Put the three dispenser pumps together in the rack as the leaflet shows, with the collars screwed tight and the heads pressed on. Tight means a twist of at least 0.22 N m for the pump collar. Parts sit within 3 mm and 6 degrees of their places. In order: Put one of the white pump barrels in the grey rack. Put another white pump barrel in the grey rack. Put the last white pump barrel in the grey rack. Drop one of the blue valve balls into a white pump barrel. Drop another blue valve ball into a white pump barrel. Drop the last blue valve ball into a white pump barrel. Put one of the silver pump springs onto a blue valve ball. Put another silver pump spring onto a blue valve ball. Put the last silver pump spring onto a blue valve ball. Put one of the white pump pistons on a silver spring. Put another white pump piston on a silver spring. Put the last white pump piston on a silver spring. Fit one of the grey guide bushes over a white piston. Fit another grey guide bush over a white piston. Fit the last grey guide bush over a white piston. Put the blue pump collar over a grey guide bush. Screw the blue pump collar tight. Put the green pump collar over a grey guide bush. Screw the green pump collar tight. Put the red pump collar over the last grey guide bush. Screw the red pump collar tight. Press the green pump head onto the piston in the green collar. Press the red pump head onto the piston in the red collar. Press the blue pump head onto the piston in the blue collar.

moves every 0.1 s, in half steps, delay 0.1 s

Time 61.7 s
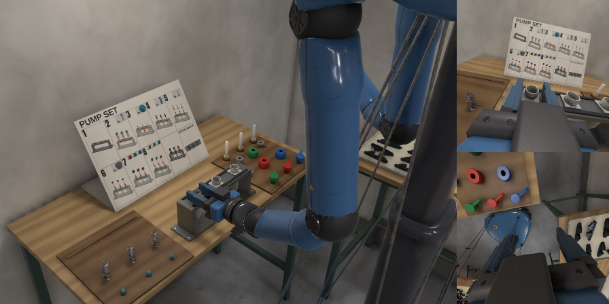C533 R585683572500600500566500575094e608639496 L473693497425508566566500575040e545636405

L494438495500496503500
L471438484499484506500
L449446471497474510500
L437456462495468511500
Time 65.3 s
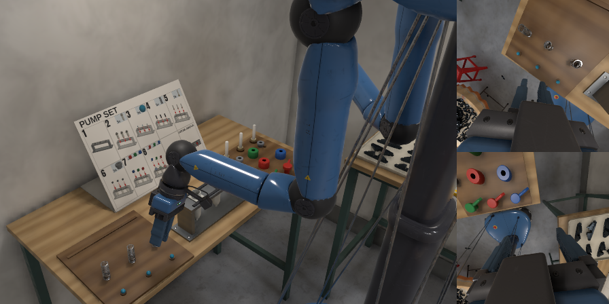C533 R585683572500600500566500575094e608639496 L455698450478595477540531587024e539639426

L516504528515522477500
L516502525516522478500
L516500525517522480500
L514502527519522481500
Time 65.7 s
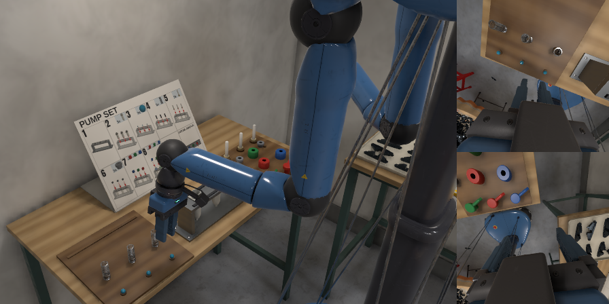C533 R585683572500600500566500575094e608639496 L459698456492599491558512581024e536640428

L513512528517522483500
L509542516509514489500
L504568505504504495500
L500566500
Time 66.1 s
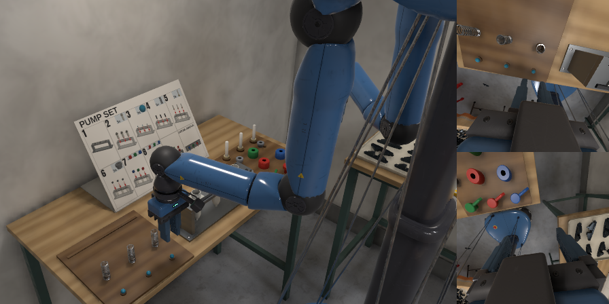C533 R585683572500600500566500575094e608639496 L460707459500600500567500575024e534640429

L500550500501500502500
L500536500
L502530499
L502526499
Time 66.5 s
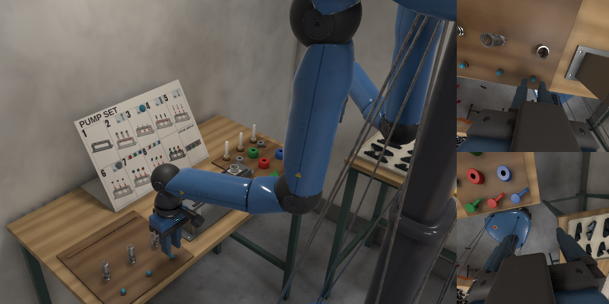C533 R585683572500600500566500575094e608639496 L460716459500600500567500575024e532640429

L500524500
L498522501
L500518500
L500512500
